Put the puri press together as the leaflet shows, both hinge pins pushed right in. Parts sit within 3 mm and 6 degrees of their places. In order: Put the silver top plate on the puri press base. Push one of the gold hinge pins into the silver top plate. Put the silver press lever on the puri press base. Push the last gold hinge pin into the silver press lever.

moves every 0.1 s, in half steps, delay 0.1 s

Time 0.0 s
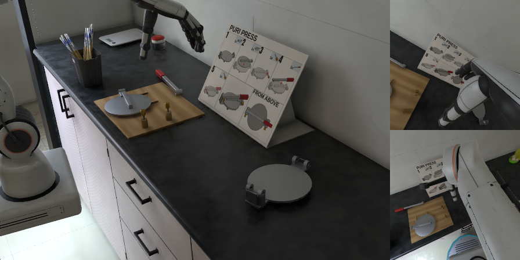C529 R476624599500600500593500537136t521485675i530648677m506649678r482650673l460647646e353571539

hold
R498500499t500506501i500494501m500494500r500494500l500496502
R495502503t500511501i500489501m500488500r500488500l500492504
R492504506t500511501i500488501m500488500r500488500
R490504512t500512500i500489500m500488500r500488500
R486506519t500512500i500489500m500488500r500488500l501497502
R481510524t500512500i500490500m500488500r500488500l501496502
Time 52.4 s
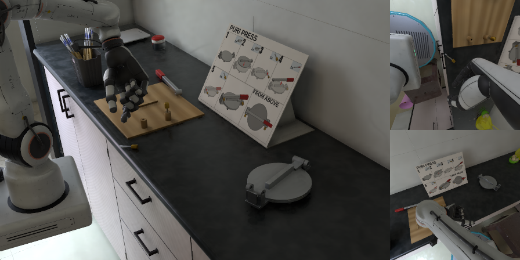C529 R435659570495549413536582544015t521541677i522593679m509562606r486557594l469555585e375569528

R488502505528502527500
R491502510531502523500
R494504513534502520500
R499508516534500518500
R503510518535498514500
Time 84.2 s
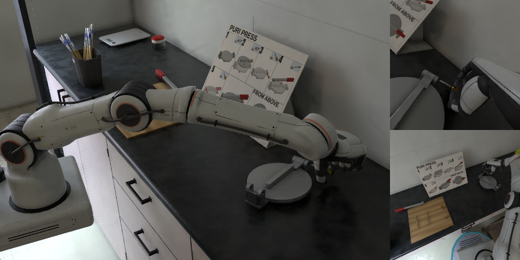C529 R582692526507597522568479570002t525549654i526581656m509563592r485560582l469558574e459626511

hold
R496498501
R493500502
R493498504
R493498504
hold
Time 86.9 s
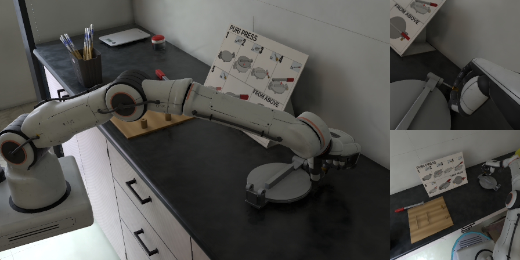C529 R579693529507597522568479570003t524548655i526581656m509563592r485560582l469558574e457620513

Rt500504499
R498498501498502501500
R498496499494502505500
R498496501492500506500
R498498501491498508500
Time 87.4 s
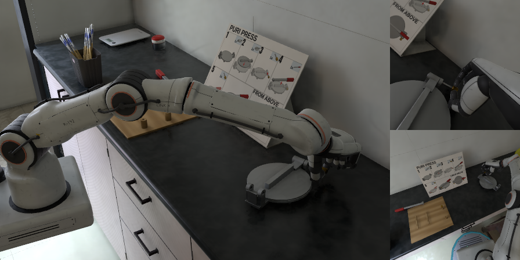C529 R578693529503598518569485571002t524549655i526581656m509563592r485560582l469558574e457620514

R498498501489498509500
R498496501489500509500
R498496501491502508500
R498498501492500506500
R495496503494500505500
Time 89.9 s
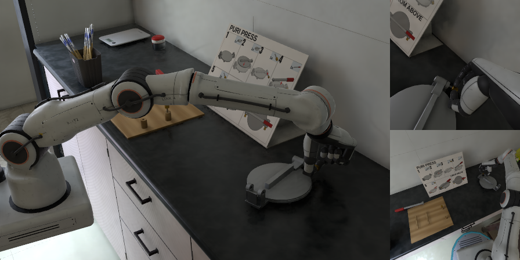C529 R573693532490599504570504571002t524549655i526581656m509563592r485560582l469558574e458620519

R494498505
R494498505499500502500
R494498505
R493498504
R493498504498500499500
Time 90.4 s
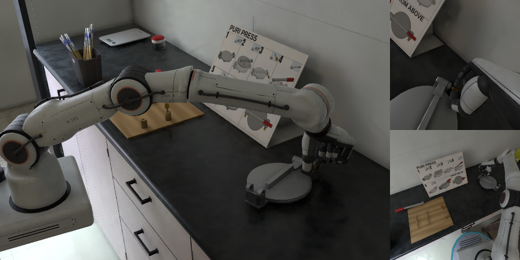C529 R572693533489599503570506571002t525549654i526581656m509563592r485560582l469558574e458619520

R494496505498500501500
R494496505
hold
hold
hold
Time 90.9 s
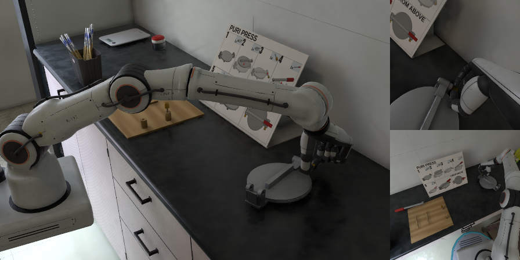C529 R572693534488599502570507571002t525549654i526581656m509563592r485560582l469558574e458618521

hold
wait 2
R495498503
hold
hold
R496498501
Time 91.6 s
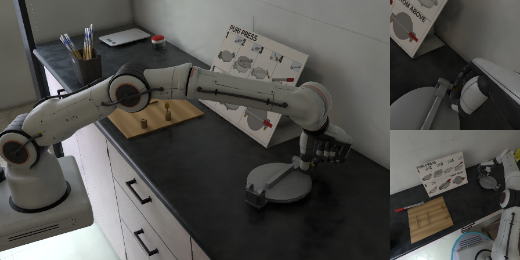C529 R571693534488599502570507571002t525549654i526581656m509563592r485560582l469558574e457618521

R495498503
hold
hold
R495498503
hold
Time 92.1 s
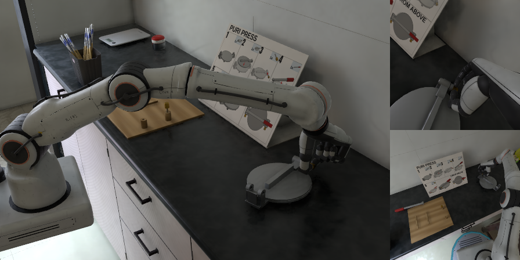C529 R571693535488599502570507571002t524549654i526581656m509563592r485560582l469558574e457617521

R495496503
R495498503
R494498505
hold
hold
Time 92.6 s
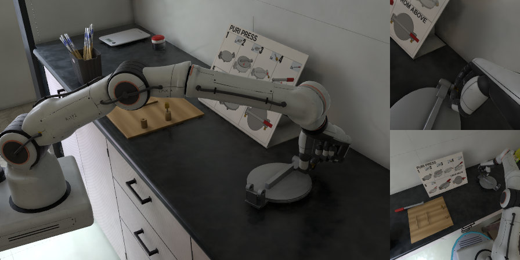C529 R571693535488599502570507571001t524550654i526581656m509563592r485560582l469558574e457616521

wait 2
R495498503t502503500
hold
R494498505
hold
R494498505
hold
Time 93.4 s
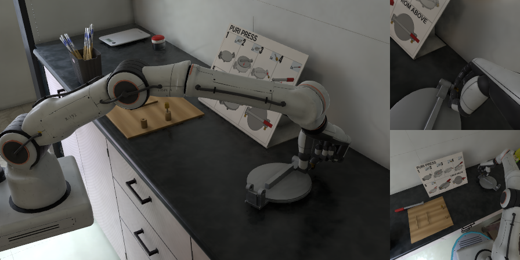C529 R570693535488599502570507571001t525550655i526581656m509563592r485560582l469558574e456616521

hold
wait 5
R498498501
R498498499
R498498499
R498498499
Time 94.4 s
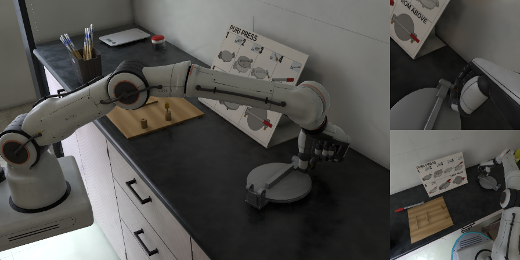C529 R571693535488599502570507571001t525550655i526581656m509563592r485560582l469558574e457616521

Rt500502499
R501498498m500500501r500500501
Rl501500501
hold
R498498499
hold
hold
Rt500503499r500501499
Rl500500499
Rm500500499
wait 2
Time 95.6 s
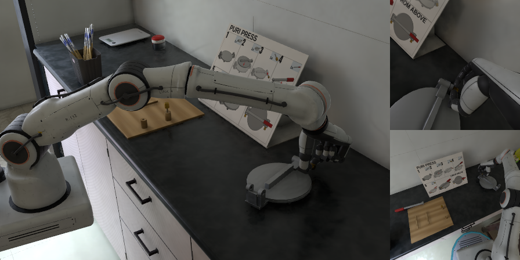C529 R571693535488599502570507571001t525549655i526581656m509563592r486560582l469558574e457617521

hold
hold
R498500499
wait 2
R496498499
R496498501
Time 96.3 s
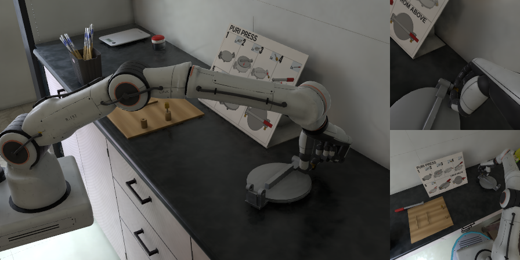C529 R571693535488599502570507571001t525550655i526581656m509563592r486560582l469558574e457617521

R495500503
R495500503
R493498502
hold
hold
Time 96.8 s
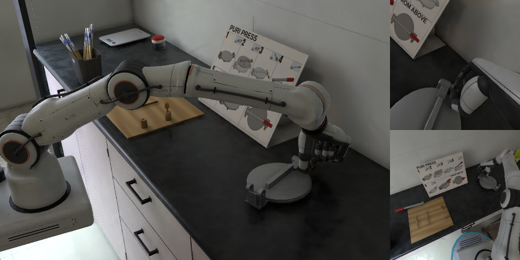C529 R570693535488599502570507571001t525550654i526581656m509563592r486560582l469558574e456616521

hold
hold
hold
hold
R498498501
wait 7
Rt500502499i500497499
Rt500501500i500499500
R498500499t500499500i500501500
Rt500498500i500502500
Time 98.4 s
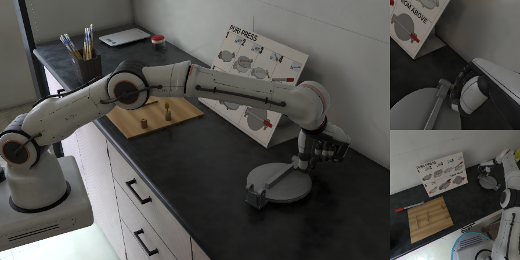C529 R570693535488599502570507571002t525549655i526582657m509563592r486560582l469558574e457616521

Rt500498500i500502500
Rt500497500i500502500
Rt500494500i499507500m500499503r500499502l500499502
Rt500493500i499508500m500499508r500498506l501497504
Rt500493500i499506500m500500509r500499505l501497505
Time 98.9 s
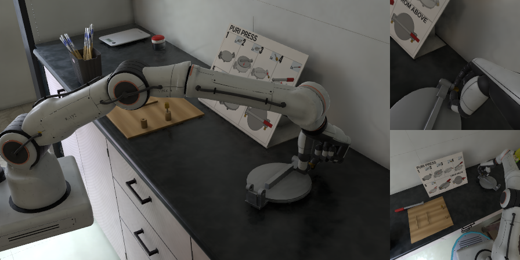C529 R571693535488599502570507571009t525545654i525587656m509563593r486560583l469558575e457616521

Rt500495501m500500508r500500505l501497504
Rm500500506r500501504l501500502
Rm499500503r500500503l501500503
Rm499500502r500500503
Rl500500503
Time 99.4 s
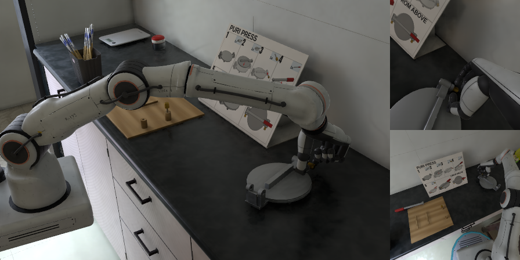C529 R571693535488599502570507571016t525540655i525592657m508562604r486559591l470555582e457616521

Rt499499501m500500501r500499502
Rm500500501l500501502
Rt499500501r500499501
Rr500499501
hold
R498498501
R498494501t500501500
R496486501t500501500
R494472500
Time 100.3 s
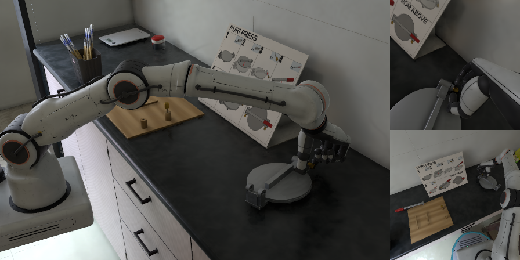C529 R570692535488599502570507571015t524540655i525592657m509562605r486557594l470556585e456616521

R491460502499502498500t500501500
R486452504
R481450507499502496500
R476452505499504496500
R471454508499504496500t500501499
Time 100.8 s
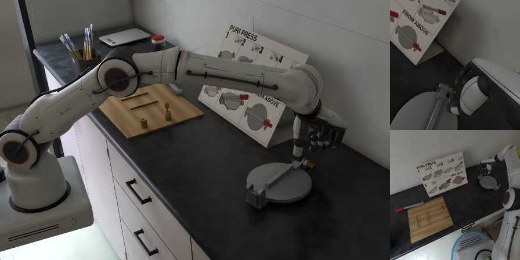C529 R567680536491600502572505569014t524541655i525592657m509562605r486557594l470556585e450605523

R468458510498504493500
R468460510498506493500
R466462509500506494500
R464466508499506496500
R464472508497504495500
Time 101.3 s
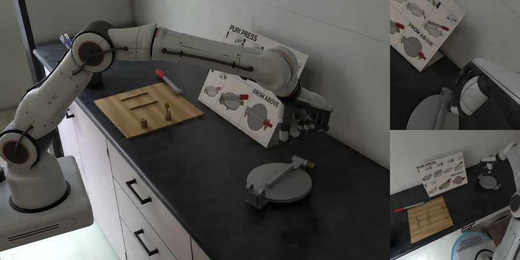C529 R557669539498600501576501565013t524542654i525592657m509562605r486557594l470556585e436591525

R469476508497504495500
R477482506
R488488505501500498500
R495496503500500500500
hold
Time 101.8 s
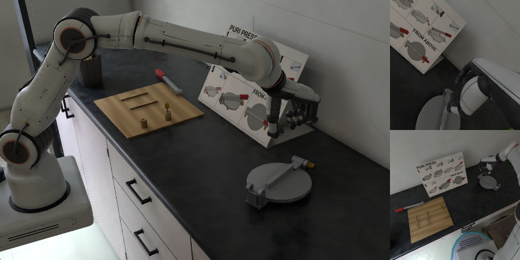C529 R554666540501600500577500564013t524542654i525592657m509562605r486557594l470556585e430585527

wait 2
Rt500498502i499502503m500500502
Rt500488513i498515515m500500517r500498507l501499502
Rt500473521i498535521m498519549r499500536l502497523
Rt500457519i503547515m496562566r494543573l498516556
Rt499460509i507538504m496574551r495583569l490563565
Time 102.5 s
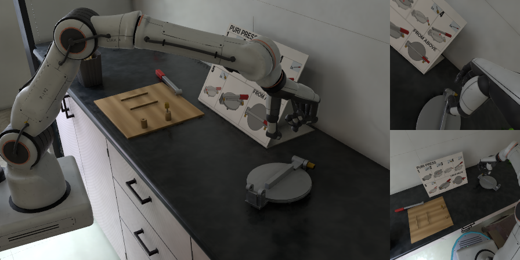C529 R554666540500600500577500564050t524523672i522619677m507569641r486554618l472552599e430585527

Rt498470500m500558522r498580538l488591535
Rt498486498i504507499m501528502r501546506l489571504
Rt498493498m501517500r501519498l500529493
Rt499498499r500512498l502506497
Rm500506500l502504498
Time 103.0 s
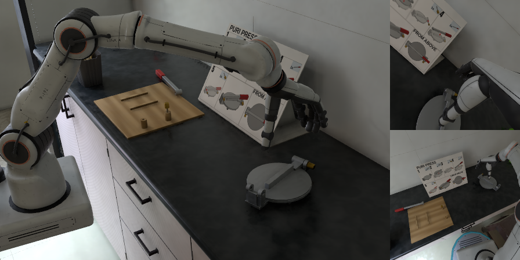C529 R554666540500600500577500564136t522485675i530649677m506646678r482644673l459642648e430585527

Rl500505497
Rr500501500l500503498
Rl500501500
hold
hold
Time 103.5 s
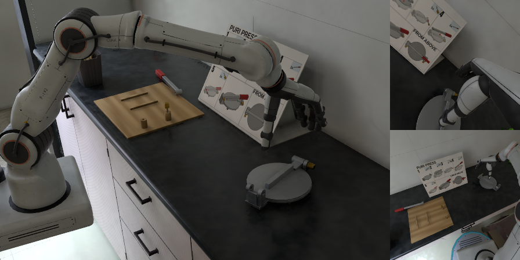C529 R554666540500600500577500564136t521484675i530649677m506649678r482650672l461645647e430585527

hold
hold
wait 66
R494498500t500510502i500493501m500496500r500495500l500498502
R489496501t500516502i500488501m500490500r500490500l500493504
R482496505t500517501i500486500m500488500r500487500l501492505
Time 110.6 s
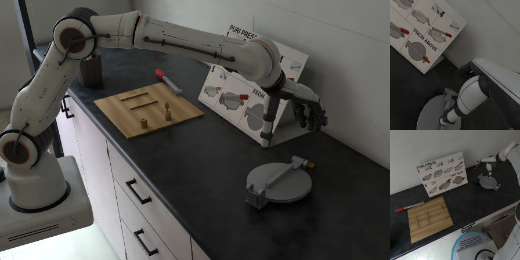C529 R553666540500600500577500564122t521497677i530639678m506642678r482642672l460642649e429585527

R474496509500502500500t500512500i500488500m500488500r500487500l501492504
R465494513t500510500i500488500m500488500r500487500l500491504
R458492515500502500500t500513500i500487500m500488500r500487500l500494503
R451492519500502500500t500514500i500488500m500488500r500487500l500492503
R445492524500502500500t500511500i500488500m500488500r500487500l500490502
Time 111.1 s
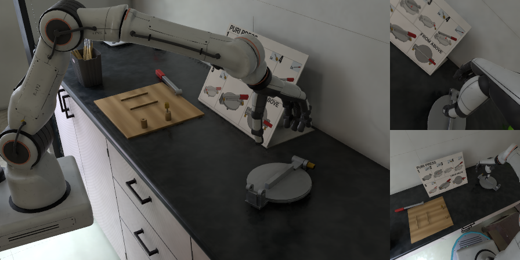C529 R543665544501600500578500562087t521514677i530620678m506625678r482623672l461630654e419579529

R437490532500504500500t500509500i500488500m500488500r500488500l500488501
R431490538t500508500i500488500m500488500r500488500l500492500
R425488545499504502500t500508500i500488500m500488500r500488500l500495498
R419490552499504502500t500508500i500488500m500488500r500488500l500493499
R417490557499504502500t500509500i500489500m500488500r500488500l500490500
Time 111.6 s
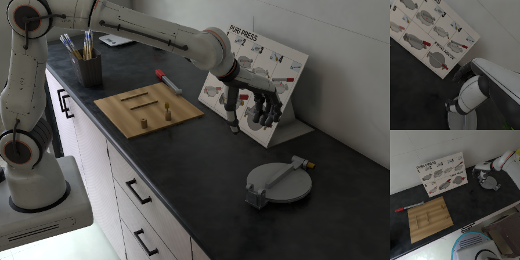C529 R522663557501600500581499558051t521529677i530599678m506604678r482601672l461613655e400572533

R417492564499504502500t500510500i500495500m500489500r500495500l500488500
R420492569499504502500t500509500i500497500m500495500r500495500l500489500
R423492573501504502500t500504500m500496500r500498500l500491500
R426492577502504501500t500500499m500499500
R429494580502504501500t500504499i500496500m500497500
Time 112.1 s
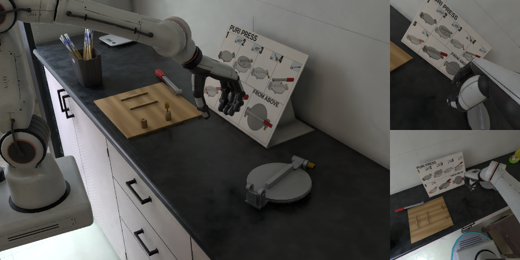C529 R503661575501600499584499555036t521538677i530595678m506595678r482595672l461598655e379569533

R434496583501504502500t500502500i500499500m499500500
R440496585501504502500t500506499i500498499m500499499
R446496586t500499500i500502500m500501500
R447496589501504502500
R451498592t500497501
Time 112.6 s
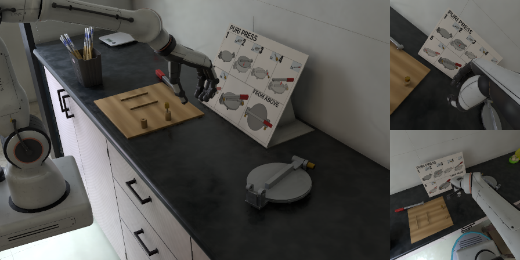C529 R486660599501600499586500551033t521540676i530594678m506594678r482595672l461598655e372570529

R454498595502504501500
R455500597502504501500
R455500597502504501500
R455502597
R458502596504502501500
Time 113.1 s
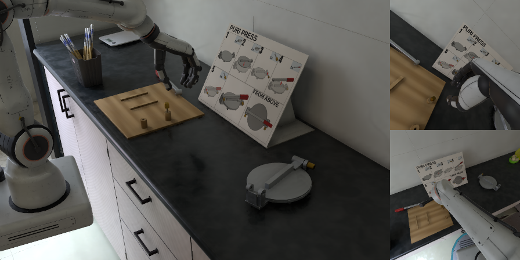C529 R473660629501600499588500548034t521539677i530594678m506594678r482595672l461598655e379569533

R462502597504504501500
R465500598502504501500
R467502599
R470502597502502501500
R474504599502504501500
